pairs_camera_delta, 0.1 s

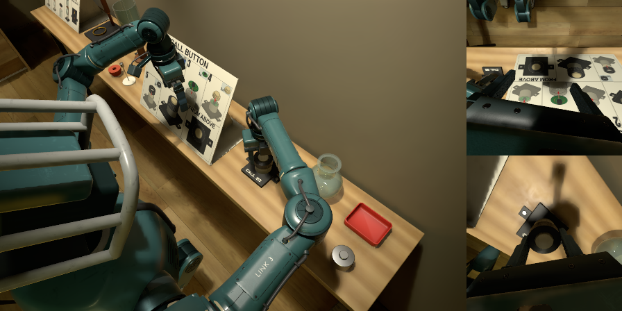R 91 9 925, 8 58 81, 99 -14 0, 58. L -164 -173 864, 8 58 81, -50 -68 54, 110. Base. Camera 817, -8 -58 -81

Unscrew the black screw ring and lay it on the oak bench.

R: position x=+0 y=+0 z=+0 rotation rx=-2.5 ry=-16.7 rz=-22.4 grip=-10 | L: position x=+0 y=+0 z=+0 | base forward=+0 left=+0 turn_left=+0.0
